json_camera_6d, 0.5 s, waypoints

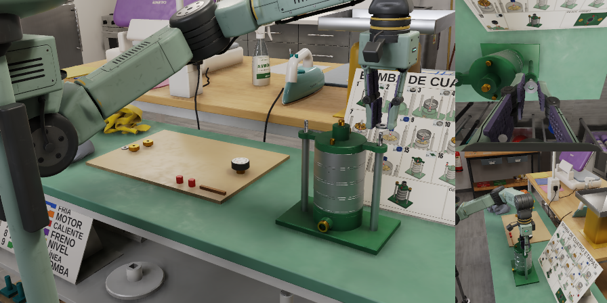R 273 -60 851, 4 93 36, 80 18 -57, 19. Base. Camera 495, -4 -93 -36
{"arm": {"position": [0.273, -0.060, 0.851], "rotation": [0.596, -0.311, 0.740, 0.802, 0.182, -0.569], "gripper": 0.019}, "base": [0.000, 0.000, 0.000]}

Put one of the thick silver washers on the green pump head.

{"arm": {"position": [0.271, -0.047, 0.852], "rotation": [0.596, -0.309, 0.741, 0.802, 0.182, -0.569], "gripper": 0.010}, "base": [0.000, 0.000, 0.000]}
